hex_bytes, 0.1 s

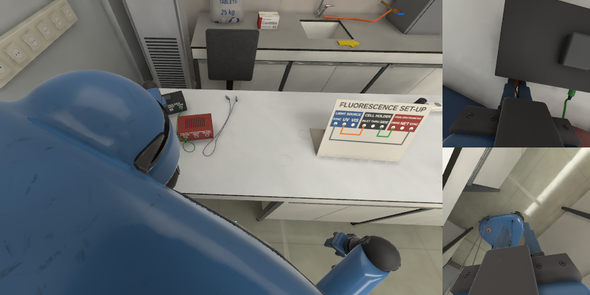R 414 720 20, 8 99 8, 75 -1 -66, 31. L -357 746 712, -8 97 21, 93 0 35, 11. Base. Head 42 58. Camera 794, 0 85 53, 100 0 0

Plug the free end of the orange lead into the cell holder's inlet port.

800800800800800800AC6800800800800800800AC6800800800800800
